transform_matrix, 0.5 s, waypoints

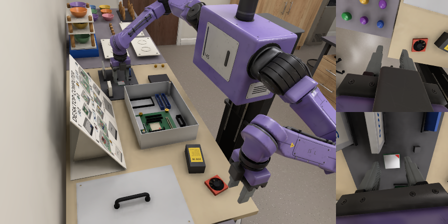R 383 -435 36, 0 -3 -100, -100 -6 0, 52. L 280 420 170, 0 0 -100, -7 -100 0, 40. Base. Camera 652 685 740, -35 -70 -62, -92 39 8
right matrix: 0.056 -0.998 0.001 0.383 -0.998 -0.056 -0.032 -0.435 0.032 0.001 -0.999 0.036; gripper: 0.052
left matrix: 0.998 -0.068 0.002 0.280 -0.068 -0.998 -0.001 0.420 0.002 0.001 -1.000 0.170; gripper: 0.040
base: 0.000 0.000 0.000

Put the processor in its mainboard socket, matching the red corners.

right matrix: 0.887 -0.462 0.005 0.383 -0.462 -0.887 -0.005 -0.435 0.007 0.002 -1.000 0.059
left matrix: 0.998 -0.070 0.001 0.280 -0.070 -0.998 -0.003 0.420 0.002 0.003 -1.000 0.170
